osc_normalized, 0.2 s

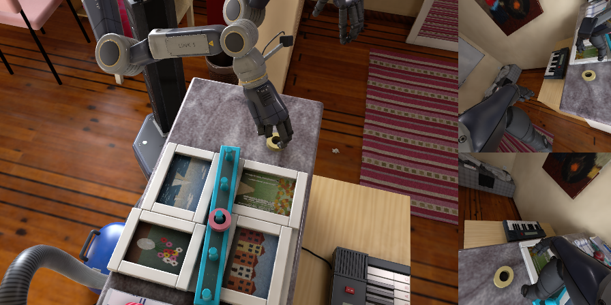R 657 8 1112, 2 8 -100, 100 -1 2, 70, tips 15 4 124, 24 89 125, 6 90 125, -10 40 66, -21 39 60. L 520 261 1221, 0 0 -100, -100 0 0, 96, tips 15 12 123, 21 -106 124, 4 -106 125, -13 -107 122, -28 -104 102. Camera 1050 -352 1831, -46 28 -85, 51 86 1

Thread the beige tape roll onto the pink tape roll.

[-0.075, 0.152, -0.119, 0.004, 0.009, 0.049, -0.46, 0.000, 0.000, 0.000, 0.000, 0.000, 0.000, 0.000, 0.000, 0.000, 0.000, 0.000, 0.000, 0.000, 0.000, 0.000, -0.001, 0.003, 0.000, 0.000, 0.000, 0.000, -1.00, 0.000, 0.000, 0.000, 0.000, 0.000, 0.000, 0.000, 0.000, 0.000, 0.000, 0.000, 0.000, 0.000, 0.000, 0.000]
